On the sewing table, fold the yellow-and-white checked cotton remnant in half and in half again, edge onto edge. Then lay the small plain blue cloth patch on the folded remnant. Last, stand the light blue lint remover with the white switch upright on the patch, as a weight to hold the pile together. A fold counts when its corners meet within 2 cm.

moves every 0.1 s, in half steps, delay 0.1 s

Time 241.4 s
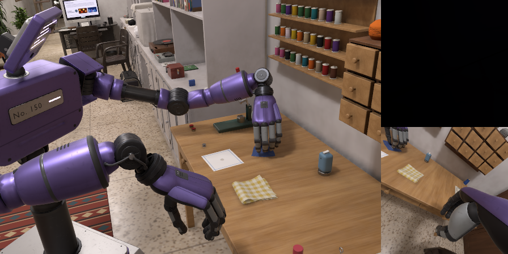C525 R487681454500600500600500509046t527546718i537618720m507618719r478619712l452622691e335618419 L569706622502600498514501599042t526452718i537384719m507384719r478383713l452379691e466660680

L494508500
L496518499
L496522499
L496520499
L494514500
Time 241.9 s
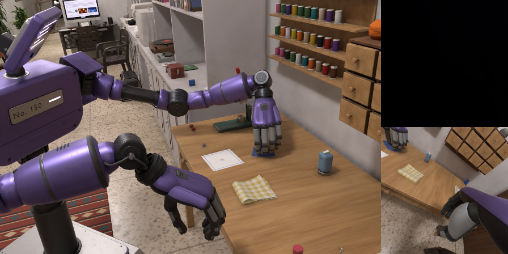C525 R487681454500600500600500509046t527546718i537618720m507618719r478619712l451622691e335618419 L569709622502600498514501599042t526452718i537384719m507384719r478383713l452379691e465662680

L496510501
L497506500
hold
L496504499499500499500
hold
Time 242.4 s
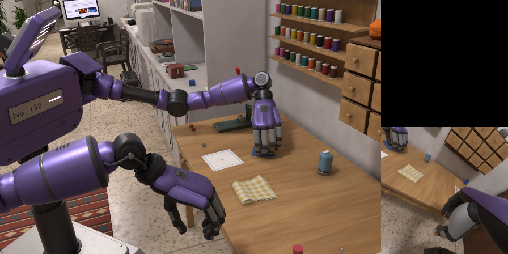C525 R487681454500600500600500509046t527546718i537618720m507618719r478619712l451622691e335618419 L569711622503600499514501599042t527452718i537384719m507384719r478383713l452379691e465662680

hold
Lt500496500i500504500m500504500r500504500l500505500
Lm500505500r500505500l500506500
Lt500495500i500505500m500505500r500505500l500506500
Lt500495500i500504500m500505500r500505500l500506500
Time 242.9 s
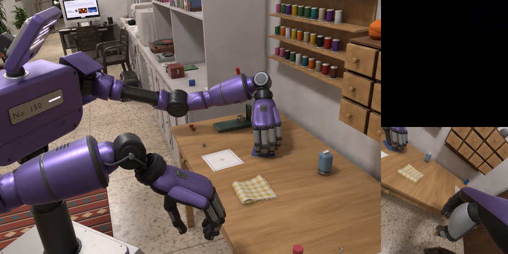C525 R487681454500600500600500509046t527546718i537618720m507618719r478619712l452622691e335618419 L569711622503600499514501599037t527451718i537387719m507388719r478387713l452384692e465663680

Lt499495500i500504500m500505500r500505500l500506500
Lt500494500i500505500m500505500r500505500l500506500
Lt500493499i500505500m500505500r500505500l500506500
Lt500493499i500505500m500505500r500505500l500506500
Lt500494500i500505500m500505500r500505500l500506500
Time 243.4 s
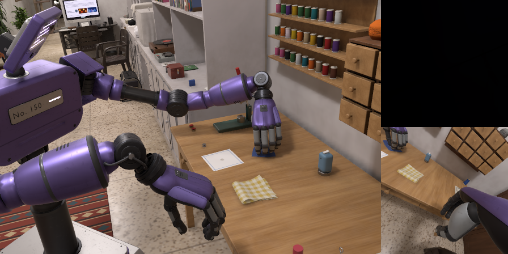C525 R487681454500600500600500509046t527546718i537618720m507618719r478619712l451622691e335618419 L569711622503600499514501599023t527445718i537395719m507396719r478395713l452394692e465663680

Lt500495500i500505500m500505500r500505500l500506500
Lt500495500i500505500m500505500r500505500l500506499
Lt500493500i500505500m500505500r500505500l500506499
Lt500493500i500505500m500505500r500505500l500506500
Lt500492499i500505500m500505500r500505500
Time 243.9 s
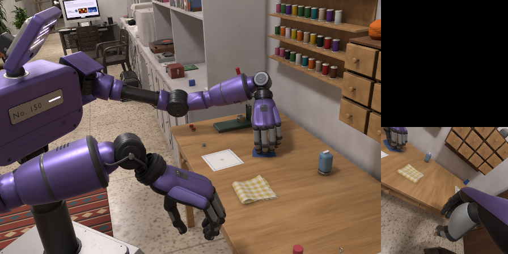C525 R487681454500600500600500509046t527546718i537618720m507618719r478619712l451622691e335618419 L569711622503600499514501599009t526438719i537402720m507404719r478403713l451403691e465663680

Lt500492499i500506500m500506500r500505500l501504500
Lt500492499i500506500m500506500r500505500
Li500506500r500505500
Lt500494500i500505500
L494506500t500494500
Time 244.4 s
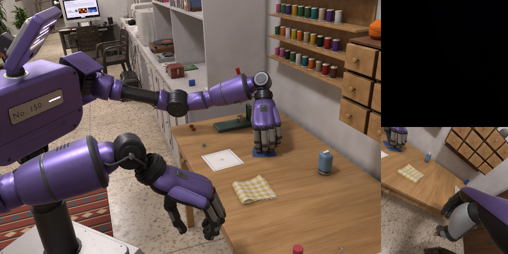C525 R487681454500600500600500509046t527546718i537618720m507618719r478619712l451622691e335618419 L569711622503600498514501599000t526431718i537410721m507412720r478411713l452408691e465663680

Lt500493499m500501500
Lt501488495i499507497m500503498
Lt502477492i498513495m501506497
Lt503469488i498516493m501507496
hold
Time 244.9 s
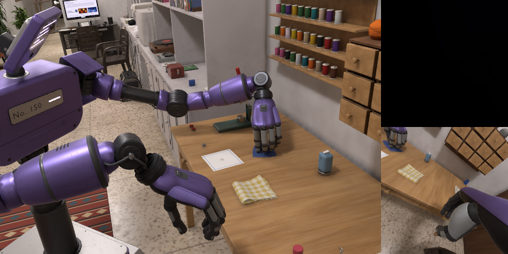C525 R487681454500600500600500509046t527546718i537618720m507618719r478619712l451622691e335618419 L569711623503600498514501599000t525430718i537413719m507415718r478412713l452408691e465663680

hold
hold
hold
hold
hold
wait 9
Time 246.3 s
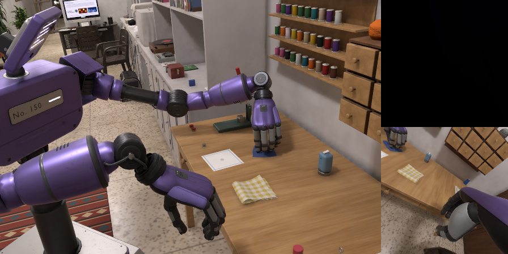C525 R487681454500600500600500509046t527546718i537618720m507618719r478619712l451622691e335618419 L569711623503600498514501599000t525429718i537414719m508415718r478412713l452408691e465663680

L496496499
L496488499
L496478499
L496474499
L496478499
L497486500t501498499i500495500m499494501r500496500l500496500
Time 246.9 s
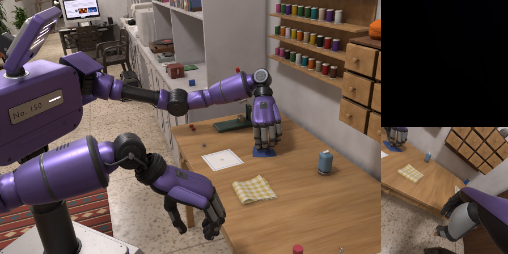C525 R487681454500600500600500509046t527546718i537618720m507618719r478619712l451622691e335618419 L569706622503600498514502599000t525429718i537414719m508415718r478412713l452408691e465662680

hold
hold
Lt502487496i499507497m500501499
Lt503485496i499509497m501503499
Lt502493498i499505498m501501499
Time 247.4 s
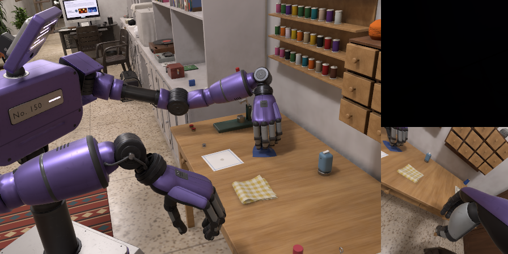C525 R487681454500600500600500509046t527546718i537618720m507618719r478619712l452622691e335618419 L569705622503600498514502599000t525426717i537408720m507410718r478408713l452404691e465660680

Lt501499500i500503499m500500501
L493500498t501501499i500502499
hold
Lt501499499
Lt501497500
Li500502500
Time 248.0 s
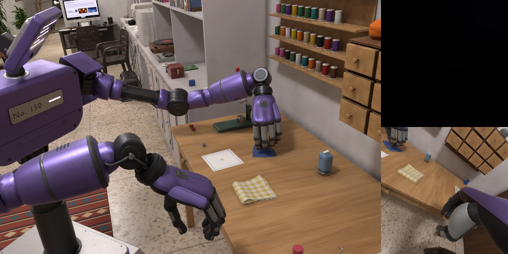C525 R487681454500600500600500509046t527546718i537618720m507618719r478619712l451622691e335618419 L569705622503600498514501599000t525428717i537408719m507410719r478408713l452404691e465661680

Lm500500499
Lt501502500i500499500m500496500r500496500l499497501
L496500499t501517501i500493500m500489500r499482501l497483502
L496500496t502526501i502465503m500469502r500473501l498475501
Lt501531500i500461502m500464501r500469500l500475500
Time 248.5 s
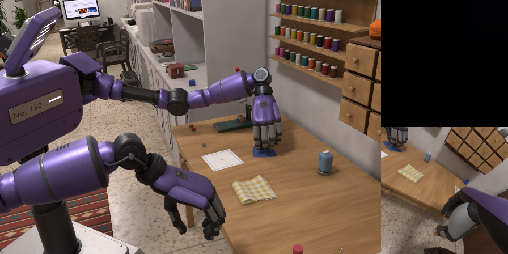C525 R487681454500600500600500509046t527546718i537618720m507618719r478619712l452622691e335618419 L569705622503600498514502599008t526436718i537403720m507402719r477397714l450393693e465661680

L496500496500498500500t500525499i499476499m500475499l499479499
Li498493497m500489499r500488499l502486499
L494500497t500506500
L494498497500498497500m500499500
L494498497
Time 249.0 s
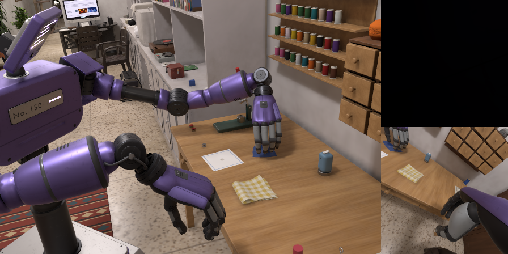C525 R487681454500600500600500509046t527546718i537618720m507618719r478619712l452622691e335618419 L569705621503600498513502599070t526466718i537370720m507370720r478369713l452366691e465661680

L496500499500498500500
L496502496
hold
L496500496
L494498497499498499500
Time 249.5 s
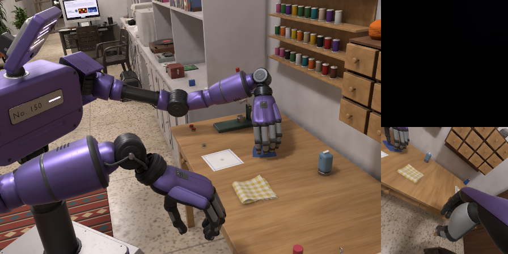C525 R487681454500600500600500509046t527546718i537618720m507618719r478619712l451622691e335618419 L569706621503600498512501599070t526466718i537370720m507370719r478369713l452366691e465662680

L494498497
L496500499
L497500497500498500500
L496500496
L496500496
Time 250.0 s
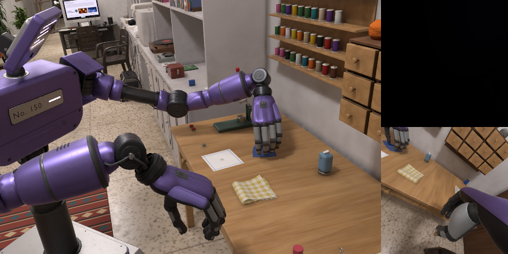C525 R487681454500600500600500509046t527546718i537618720m507618719r478619712l451622691e335618419 L569705620503600498510501599070t526466718i537370720m507370719r478369713l452366691e464663680

hold
hold
L496498499
hold
hold
L496500499
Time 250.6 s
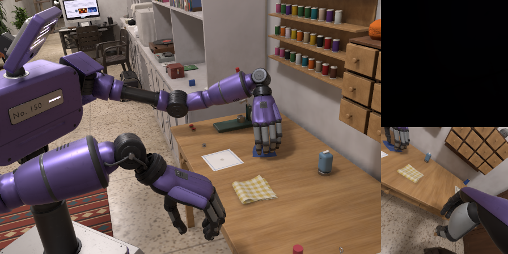C525 R487681454500600500600500509046t527546718i537618720m507618719r478619712l451622691e335618419 L569705619504600498511501599070t526466718i537370720m507370719r478369713l452366691e464663680

hold
hold
L496508499
L496516499
L496524501
L497522500
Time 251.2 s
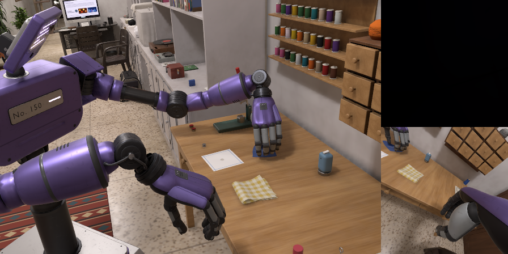C525 R487681454500600500600500509046t527546718i537618720m507618719r478619712l451622691e335618419 L569708619504600498511501599070t526466718i537370720m507370719r478369713l452366691e464664680

L496516499
L494510500
L494506500
hold
hold
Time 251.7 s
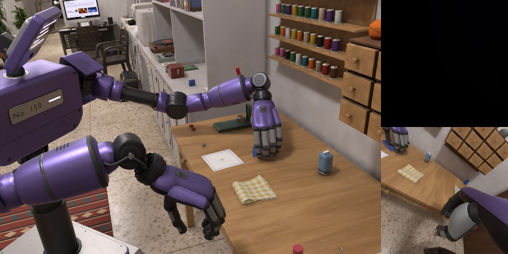C525 R487681454500600500600500509046t527546718i537618720m507618719r478619712l452622691e335618419 L569711619504600498511501599070t526466718i537370720m507370719r478369713l452366691e464666680

L497506500500498503500t500496500i500505500m500504500r500504500l500503500
L497504500499498504500t500495500m500505500r500505500
L494504500499500504500t500495500i500506500m500505500r500505500l500504500
Lt500495500i500506500m500505500r500505500l500504500
Lt501495500i500505500m500505500r500505500
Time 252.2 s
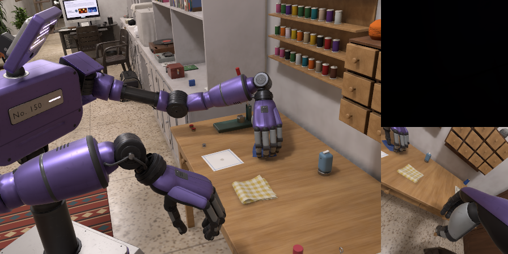C525 R487681454500600500600500509046t527546718i537618720m507618719r478619712l452622691e335618419 L569711620501600499510501599062t525464718i537376720m507375719r478374713l452370691e464663679

L496504499t501495500i500506500m500505500r500505500l500504500
Lt501494500i500506500m500505500r500505500l500504500
Lt500494500i500506500m500505500r500505500l500504500
Lt500494500i500506500m500505500r500505500l500504500
Lt500493500i500506500m500505500r500505500l500505500
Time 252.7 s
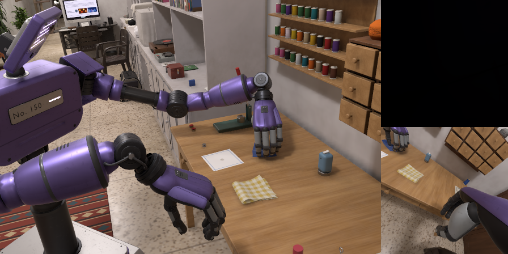C525 R487681454500600500600500509046t527546718i537618720m507618719r478619712l451622691e335618419 L569711620501600500510500599048t526459718i537386720m507383719r478383713l452376691e465663679

Lt500493500i500506500m500505500r500505500l500505500
Lt500492499i500506500m500505500r500505500l500505500
Lt500492499i500506500m500505500r500505500l500505500
Lt500492499i500506500m500505500r500505500l500505500
Li500506500m500505500r500505500l500506500
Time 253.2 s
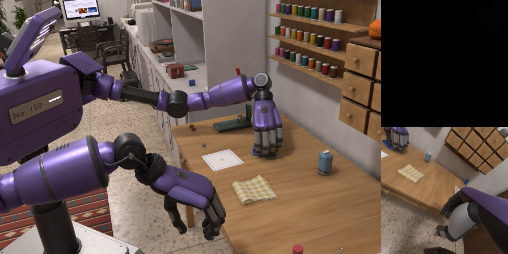C525 R487681454500600500600500509046t527546718i537618720m507618719r478619712l451622691e335618419 L569711619501600499510500599031t526450718i537395720m507391719r478391713l452384691e464663679

Lt500495500i500506500m500505500r500505500l500506500
Lt500495500i500506500m500505500r500505500l500506500
Lt500495500i500506500m500505500r500505500l500506500
Lt500494500i500507500m500505500r500505500l500506500
Lt500494500i500507500m500506500r500505500l500506500
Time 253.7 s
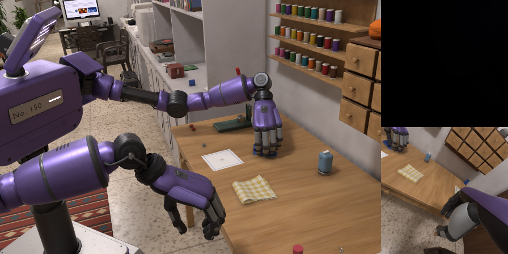C525 R487681454500600500600500509046t527546718i537618720m507618719r478619712l451622691e335618419 L569711619501600499510501599016t526444718i537405720m507399719r478399713l452393691e464663679

Lt500493500i500507500m500506500r500505500l500506500
Lt500493499i500505499m500506499r500505500l500506500
Lt500492499m500506500r500505500l500506500
Lt500493500m500505500r500505500l500506500
Lt500498499m500505500r500506500l500506500
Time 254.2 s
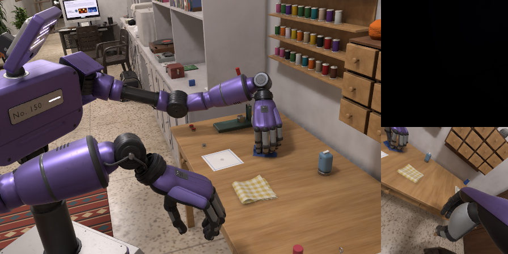C525 R487681454500600500600500509046t527546718i537618720m507618719r478619712l451622691e335618419 L569711619501600499510501599001t526438718i537414719m507409719r478407713l452403692e464663679

Lt501487497i500504499m500502499
Lt502476492i499509496m501504497
Lt503467489i499513494m501506496
Li498515494
Lm500505498
